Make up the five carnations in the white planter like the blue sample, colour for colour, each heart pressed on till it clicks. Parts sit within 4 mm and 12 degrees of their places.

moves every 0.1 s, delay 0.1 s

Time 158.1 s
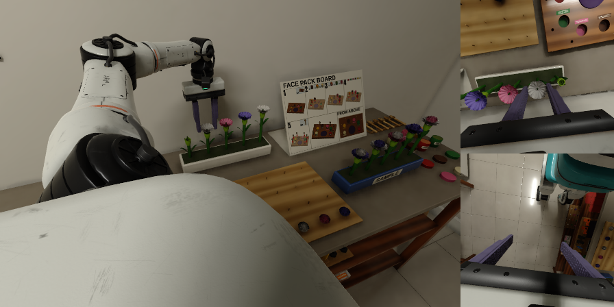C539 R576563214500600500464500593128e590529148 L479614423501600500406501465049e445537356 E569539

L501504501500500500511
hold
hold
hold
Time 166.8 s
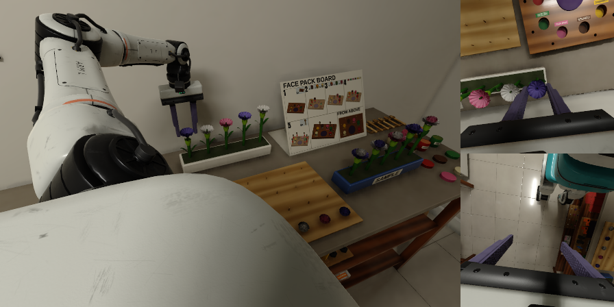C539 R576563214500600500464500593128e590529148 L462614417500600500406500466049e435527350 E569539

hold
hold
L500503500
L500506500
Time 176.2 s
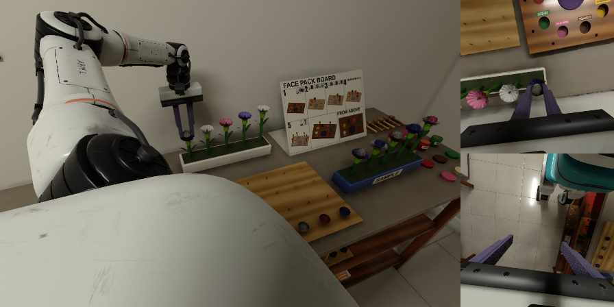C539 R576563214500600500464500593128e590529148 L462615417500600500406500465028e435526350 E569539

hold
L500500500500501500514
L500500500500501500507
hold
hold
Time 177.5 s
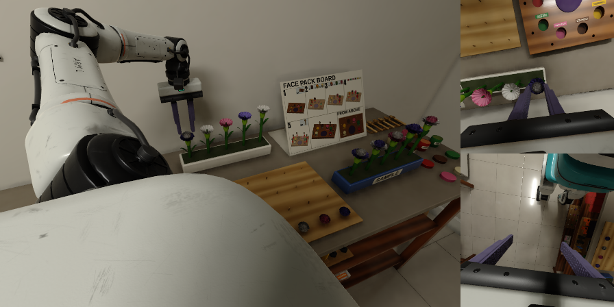C539 R576563214500600500464500593128e590529148 L462611416500600500406500466035e434525349 E569539

hold
L500500500500500500475
hold
hold
hold
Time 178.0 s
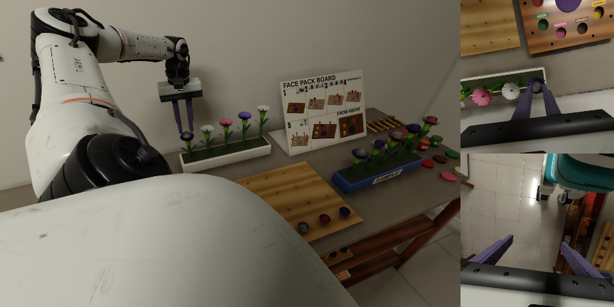C539 R576563214500600500464500593128e590529148 L461611417500600500406500466009e434525349 E569539

L500501500
L500503500
L501505500
L500505500
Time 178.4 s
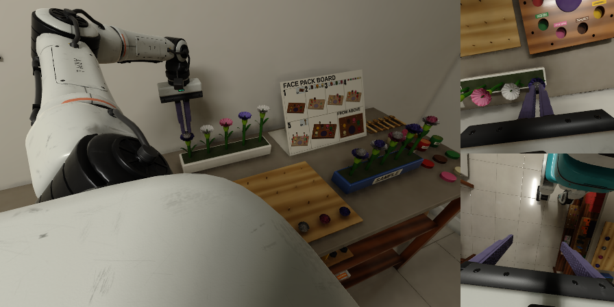C539 R576563214500600500464500593128e590529148 L462612417500600500406500466009e434525349 E569539

L500505500
L500505500
L500506500
L500506500499500500500
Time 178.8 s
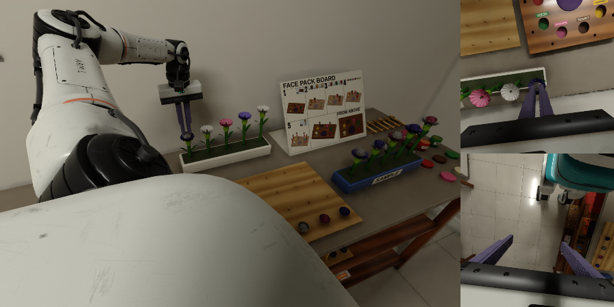C539 R576563214500600500464500593128e590529148 L461613417500600501406500466009e434526350 E569539

hold
hold
L501495500
L504485497
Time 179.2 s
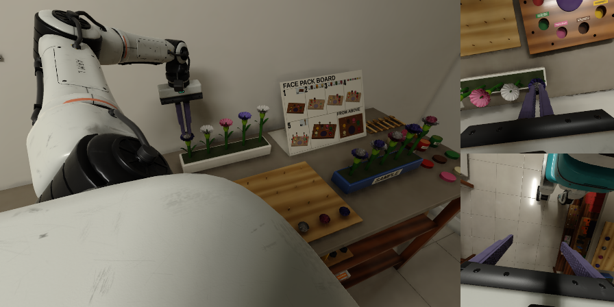C539 R576563214500600500464500593128e590529148 L461613417500600500406500465009e434526350 E569539

L515482484e491491492
L528488470500500500534
L534498464
L536506462
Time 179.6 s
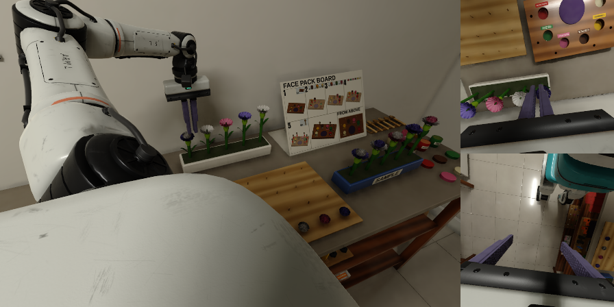C539 R576563214500600500464500593128e590529148 L470607408500600500406500466009e432522347 E569539

L537511462
L537513463500499499500
L536514464
L535514464
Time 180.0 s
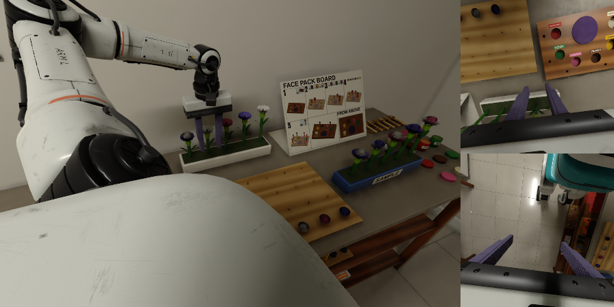C539 R576563214500600500464500593128e590529148 L486612391500600501406500465043e431520345 E569539

L535514463
L534514463
L534514463
L535514462
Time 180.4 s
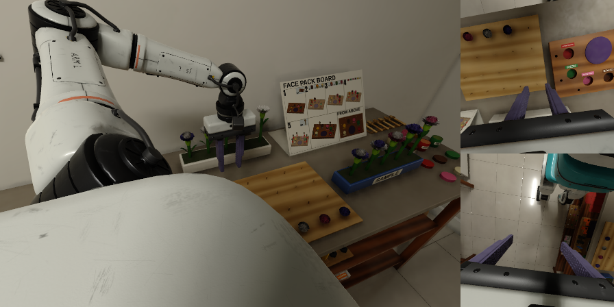C539 R576563214500600500464500593128e590529148 L504619372500600500406500465043e437524350 E569539

L535514462
L536515462
L536514463
L536514463499499500500
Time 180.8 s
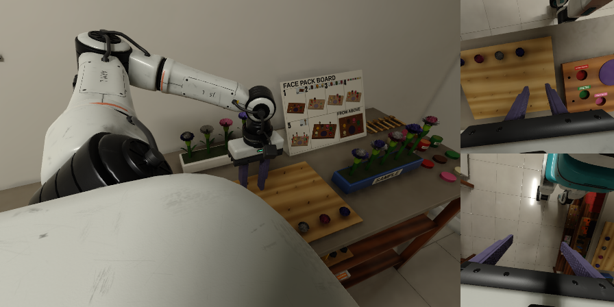C539 R576563214500600500464500593128e590529148 L518625357500600500406500465043e444534355 E569539

L535514463
L533515465
L526519472e529530502
L518523480e522521500
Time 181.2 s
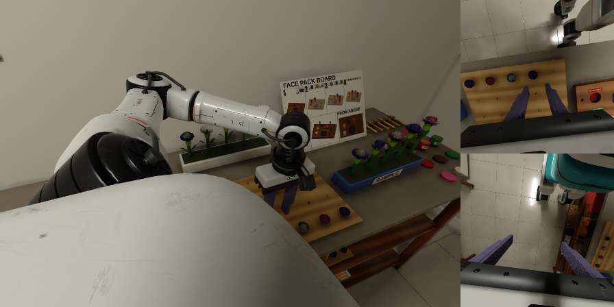C539 R576563214500600500464500593128e590529148 L533631342500600499407500464043e458553359 E569539

L510521490e513516498
L503517497
L500509500
hold
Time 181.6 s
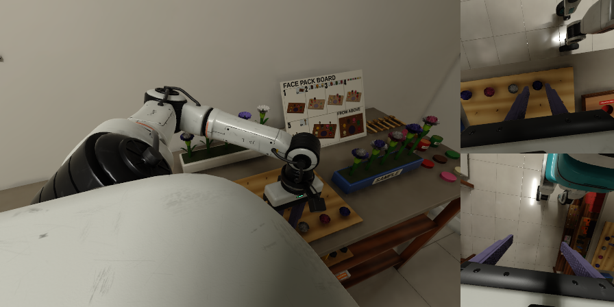C539 R576563214500600500464500593128e590529148 L536640338500600499407500464043e465561359 E569539

hold
hold
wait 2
L499508501
L499515501
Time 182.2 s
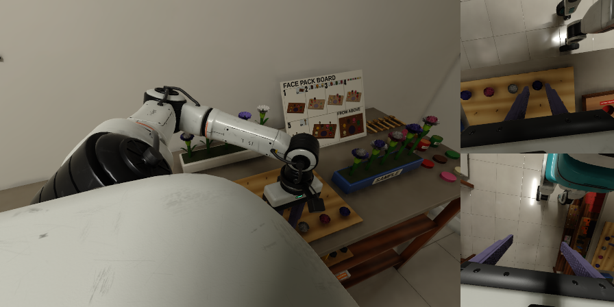C539 R576563214500600500464500593128e590529148 L536641338500600500407500464043e465561359 E569539

L500516501
L501513500
L501511499
L500509499
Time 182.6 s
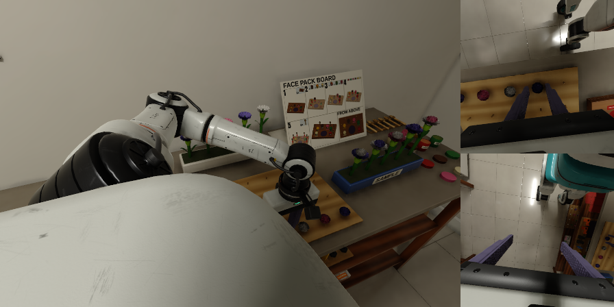C539 R576563214500600500464500593128e590529148 L536647338500600499407500464043e465563358 E569539

hold
hold
L500500500500500500460
L500500501500500500460
L500500500500500500460
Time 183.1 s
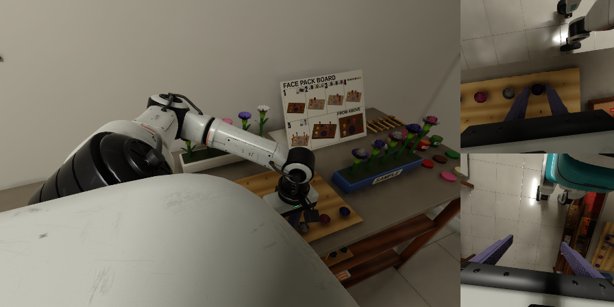C539 R576563214500600500464500593128e590529148 L536649338500600499407500464043e466564358 E569539

L500500500500500500461
hold
hold
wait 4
L500490500
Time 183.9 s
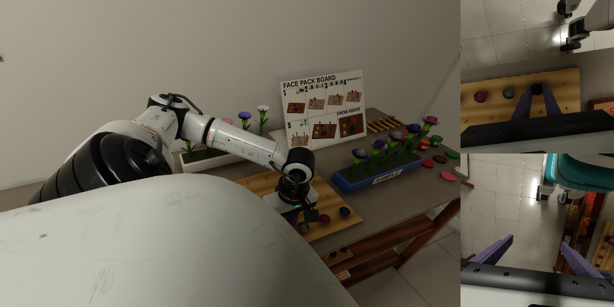C539 R576563214500600500464500593128e590529148 L536649338500600499407500464028e466564358 E569539

L498479502
L491475512
L483475523500500500500
L478476532
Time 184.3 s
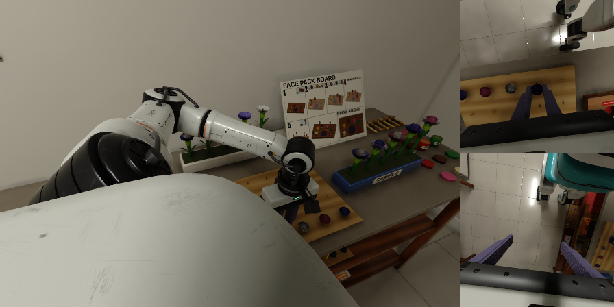C539 R576563214500600500464500593128e590529148 L534641341500600500407500464028e463559359 E569539

L475478539
L473479541
L473478541
L472478541
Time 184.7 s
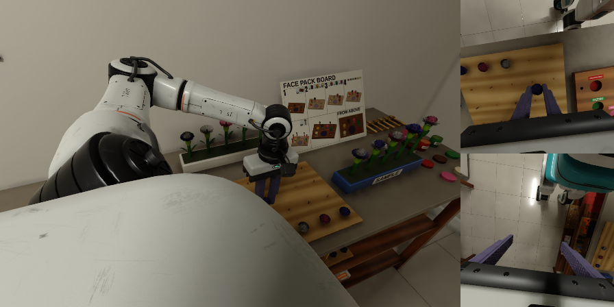C539 R576563214500600500464500593128e590529148 L524631357501600500407500464028e451544358 E569539

L472479542500501501500
L472479543
L472479544
L472479542501500500500e487488492
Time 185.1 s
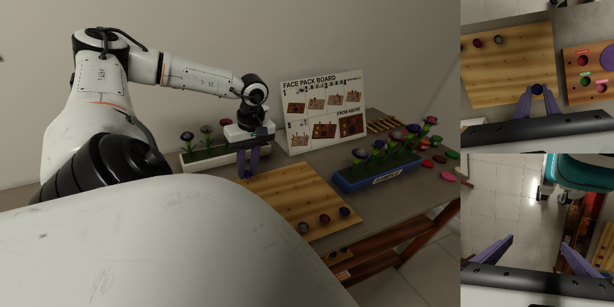C539 R576563214500600500464500593128e590529148 L510620378500600499406500465028e441530354 E569539

L471478541
L471478541
L472479541
L472480541
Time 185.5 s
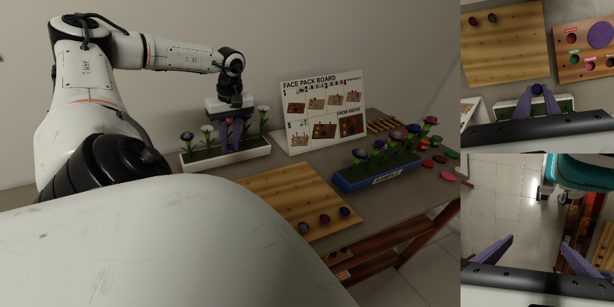C539 R576563214500600500464500593128e590529148 L498611394501600500406500465028e438527352 E569539

L472480542
L472481543
L473487542501501501500
L478501532
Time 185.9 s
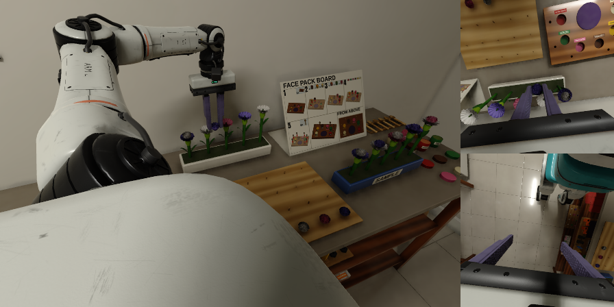C539 R576563214500600500464500593128e590529148 L484601415501600499406501465028e442532354 E569539

L485514521
L493517511
L498515503
L500508500
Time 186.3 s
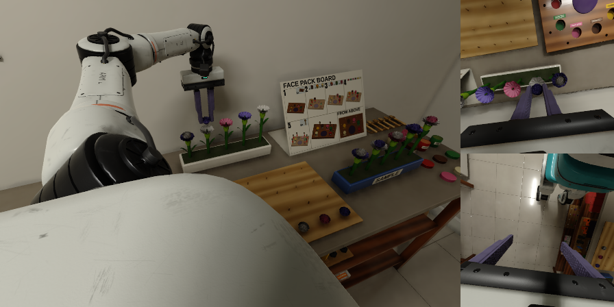C539 R576563213500600500464500593128e590529148 L479607423500600500406500466028e445535356 E569539

hold
hold
L501502499
L501505499
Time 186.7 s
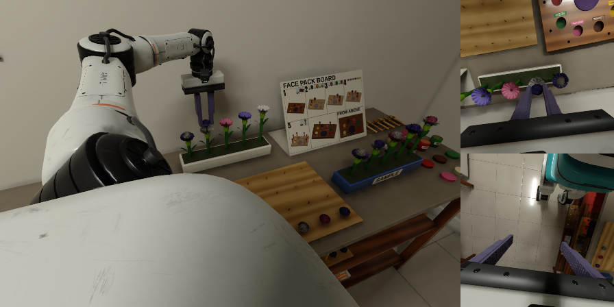C539 R576563213500600500464500593128e590529148 L479608423500600500406500466028e445535356 E569539

L501506499
L500506500
L500506500
L500506500
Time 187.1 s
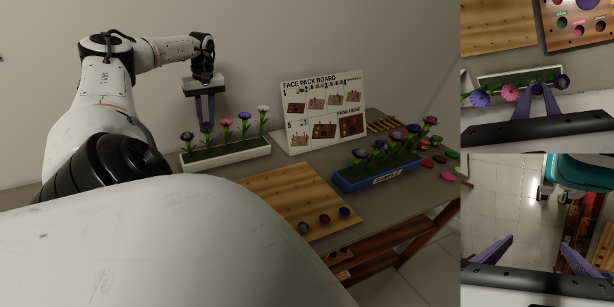C539 R576563214500600500464500593128e590529148 L479610423500600500406500466028e445535356 E569539

hold
hold
hold
L500500500500500500514
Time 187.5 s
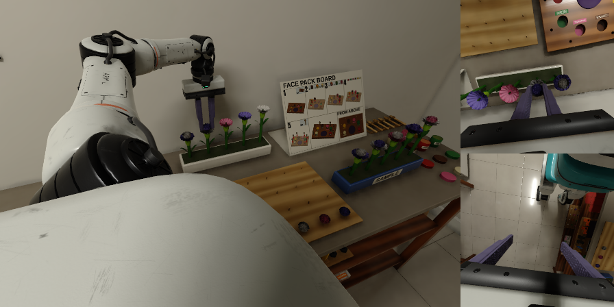C539 R576563214500600500464500593128e590529148 L479612423500600500406500466028e445535356 E569539

L500500500500500500507
hold
hold
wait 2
L501496500
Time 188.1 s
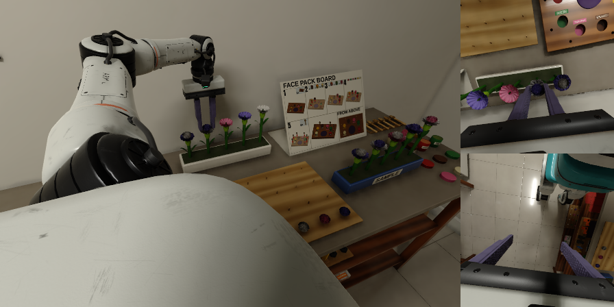C539 R576563214500600500464500593128e590529148 L479612423500600500406500466035e445535356 E569539

L501491500
L501489500
L500492500
L500496500
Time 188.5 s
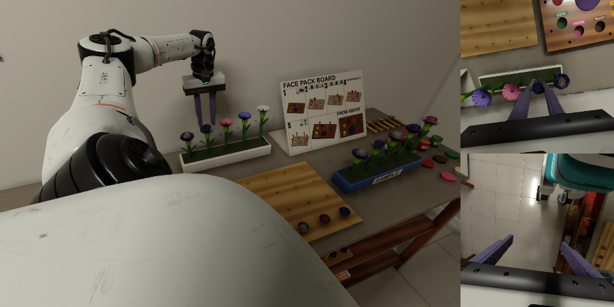C539 R576563214500600500464500593128e590529148 L479608423500600500406500466035e445535356 E569539

hold
hold
L500500500499500500476
hold
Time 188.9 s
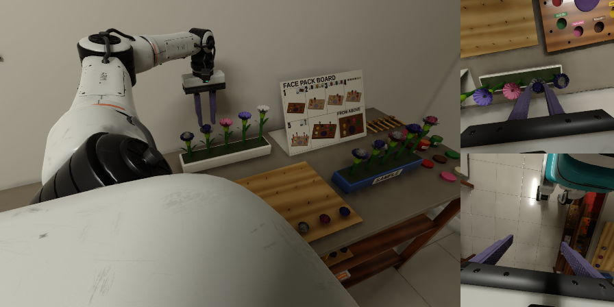C539 R576563214500600500464500593128e590529148 L479607423500600500406500466035e445536356 E569539

L500500500500500500500
hold
L500500500
hold
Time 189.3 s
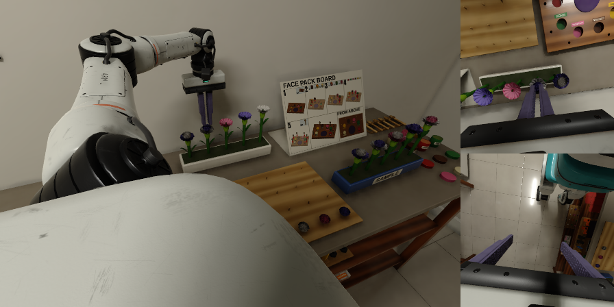C539 R576563214500600500464500593128e590529148 L479607423500600500406500466011e445535356 E569539

L500501500
L500503500
L500504500
L500505500
L500506500
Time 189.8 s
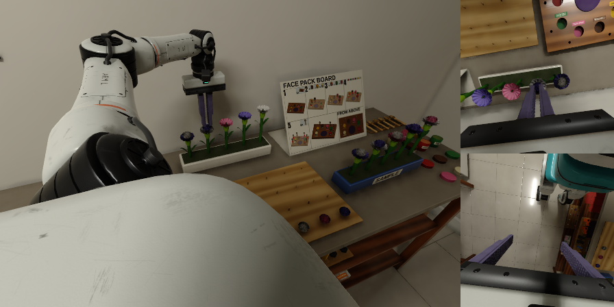C539 R576563214500600500464500593128e590529148 L479609423500600500406500466011e445536356 E569539

L500505500
L500505501
hold
hold
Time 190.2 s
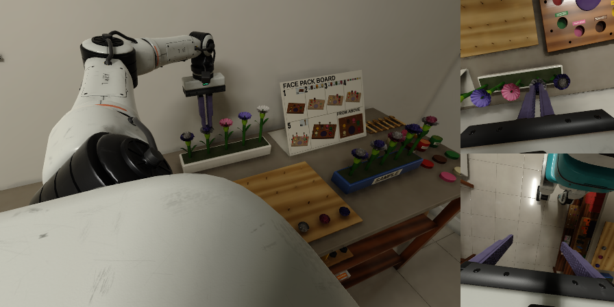C539 R576563214500600500464500593128e590529148 L479609423500600500406500466011e446536357 E569539

hold
L501493500
L504482497
L516480485
L528486471500500500533
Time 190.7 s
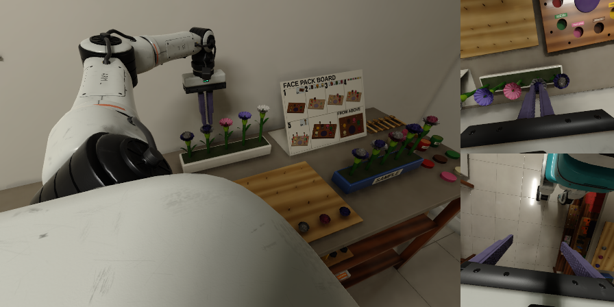C539 R576563213500600500464500593128e590529148 L480606422500600500406500466011e445535356 E569539

L535497464500500500500
L537506463e495497497
L536512462e499503500
L537515462
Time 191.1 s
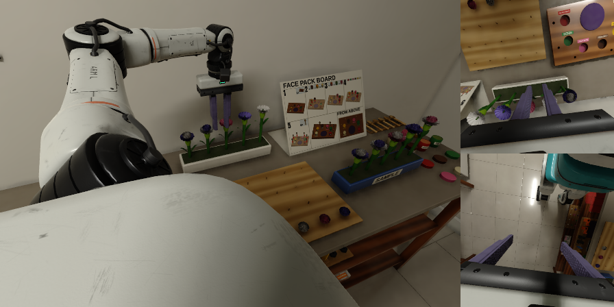C539 R576563213500600500464500593128e590529148 L496604406500600501406500466044e442531354 E569539

L536516462
L536515462499499499500
L536516462
L535516463
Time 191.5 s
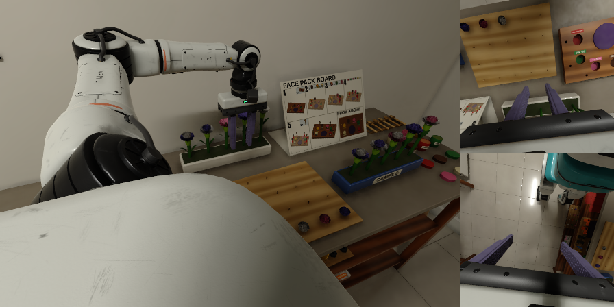C539 R576563214500600500464500593128e590529148 L510610391500600500406500465044e444535356 E569539

L535516463
L535516462
L535516463
L534517464
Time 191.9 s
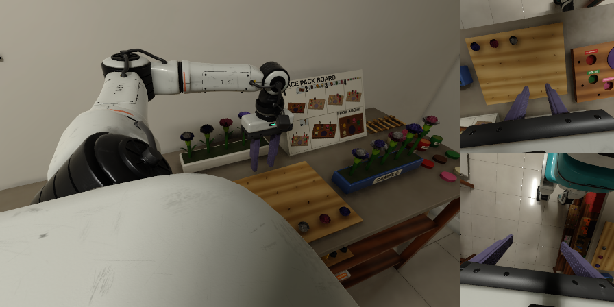C539 R576563214500600500464500593128e590529148 L528618372500600500406500465044e456548359 E569539

L533518465
L533518465
L534517465
L533517466
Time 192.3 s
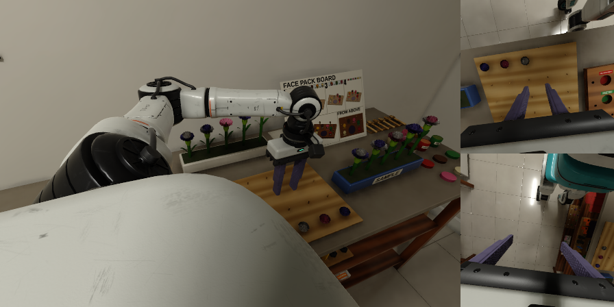C539 R576563213500600500464500593128e590529148 L543626356500600500406500465044e470562359 E569539

L528521472
L520524479
L510523488
L503518497
